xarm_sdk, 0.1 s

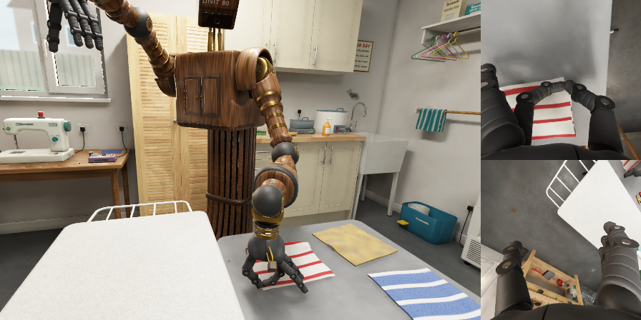R 676 15 1334, 0 0 -100, 0 100 0, 126, tips 0 -75 145, 23 74 147, 0 74 147, -23 74 147. L 525 479 755, -1 1 -100, 46 -89 -2, 0, tips 0 13 140, 23 -98 133, 0 -1 137, -23 -98 133. Camera 1038 668 1220, -86 -45 -24, -47 88 3
right.set_servo_cartesian([676.2, 14.6, 1334.1, -180.0, 0.0, 180.0])
right.set_gripper_position(850)
right.move_thumb(0.0, -75.3, 145.1)
right.move_index(23.0, 73.6, 146.7)
right.move_middle(0.0, 73.6, 146.7)
right.move_ring(-23.0, 73.6, 146.7)
left.set_servo_cartesian([524.9, 479.2, 754.6, -179.0, 0.1, 27.1])
left.set_gripper_position(0)
left.move_thumb(0.0, 13.2, 140.2)
left.move_index(23.0, -97.8, 133.1)
left.move_middle(0.0, -0.6, 136.7)
left.move_ring(-23.0, -97.9, 133.1)

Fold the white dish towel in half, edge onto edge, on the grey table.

right.set_servo_cartesian([676.0, 14.4, 1334.3, -180.0, 0.0, 180.0])
left.set_servo_cartesian([523.7, 479.5, 755.1, -179.0, 0.1, 27.6])
left.set_gripper_position(220)
left.move_thumb(0.0, 26.1, 144.8)
left.move_index(23.0, -102.5, 128.6)
left.move_middle(0.0, -24.2, 146.2)
left.move_ring(-23.0, -102.7, 128.9)
